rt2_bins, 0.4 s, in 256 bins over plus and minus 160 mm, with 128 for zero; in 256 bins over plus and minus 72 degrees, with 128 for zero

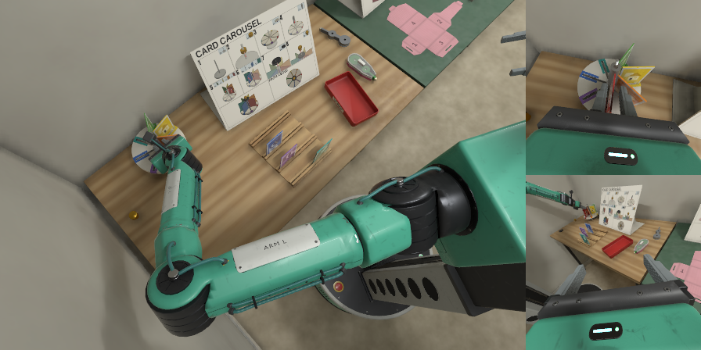R 400 -342 1037, 34 87 -35, 92 -39 -5, 110. L 517 697 895, 69 34 -64, 44 -90 0, 22. Base. Camera 45 526 1767, 31 -10 -95, -32 -95 0

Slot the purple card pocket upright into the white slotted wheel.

0 128 128 128 128 128 128 0 121 113 158 128 128 120 203 128 128 128
